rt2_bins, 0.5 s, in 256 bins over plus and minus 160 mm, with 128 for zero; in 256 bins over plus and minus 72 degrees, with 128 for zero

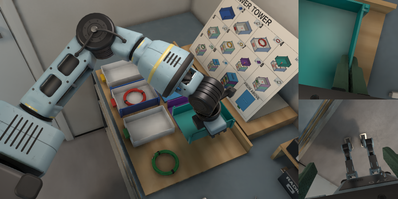R 364 33 1188, 0 0 -100, 0 -100 0, 110. L 547 498 952, 21 16 -96, 60 -80 0, 3. Camera 466 34 1644, -15 61 -78, 97 25 0

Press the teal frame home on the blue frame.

0 128 128 128 128 128 128 0 65 149 133 128 128 128 255
